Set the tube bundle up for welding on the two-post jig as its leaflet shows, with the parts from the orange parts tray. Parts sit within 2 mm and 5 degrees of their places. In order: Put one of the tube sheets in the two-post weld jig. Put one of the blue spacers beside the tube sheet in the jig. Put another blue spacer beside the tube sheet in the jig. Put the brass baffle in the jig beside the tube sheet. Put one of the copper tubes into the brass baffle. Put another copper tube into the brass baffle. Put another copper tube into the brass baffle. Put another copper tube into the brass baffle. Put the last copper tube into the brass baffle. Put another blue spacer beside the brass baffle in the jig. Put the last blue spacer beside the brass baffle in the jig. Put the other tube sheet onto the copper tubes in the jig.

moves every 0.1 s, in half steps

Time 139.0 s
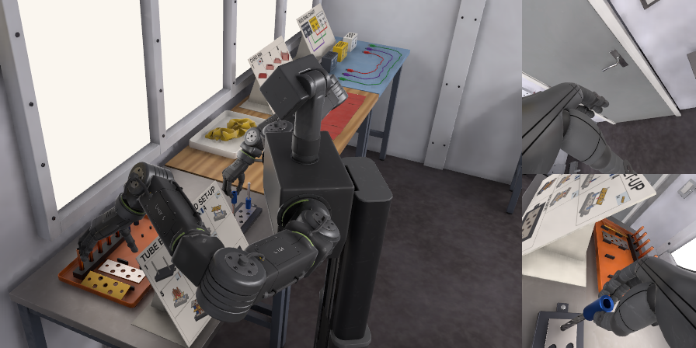C532 R489767640500600495418497444012t513527604i520553605m506550605r491536547l482535543e562675647 L428694477500600500599500511081t513510603i518411604m503410605r489410602l476412586e494660416

R503512500
R504508499
hold
hold
hold
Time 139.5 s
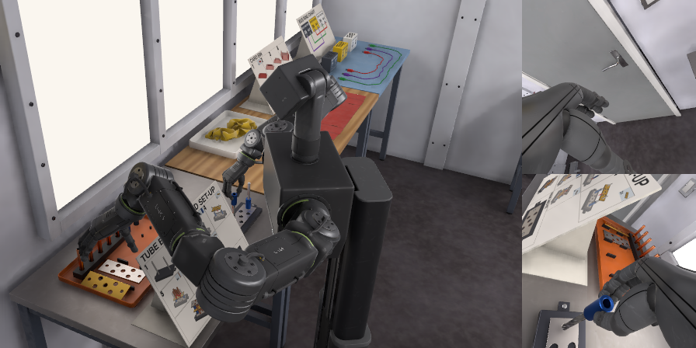C532 R489768640500600495418497443012t513527604i520553605m506550605r491536547l482535543e562676648 L428694477500600500599500511081t513510603i518411604m503410605r489410602l476412586e494660416

R501506499
R501514499
R501526499
R501534499
R501540499
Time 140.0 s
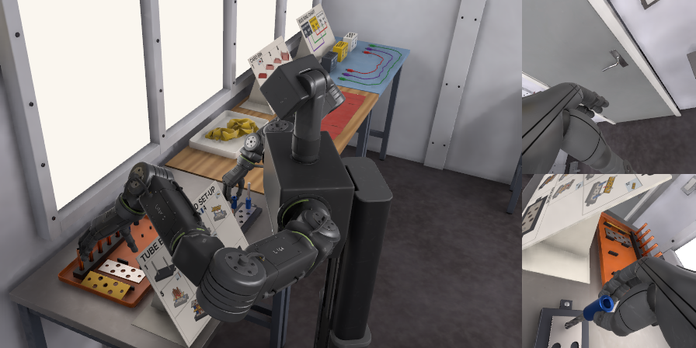C532 R489773640500600495418497444012t513527604i520553605m506550605r491536547l482535543e561679649 L428694477500600500599500511081t513510603i518411604m503410605r489410602l476412586e494660416

R503542500
R503542500
R501542499e481524509
R501542499
R504542499
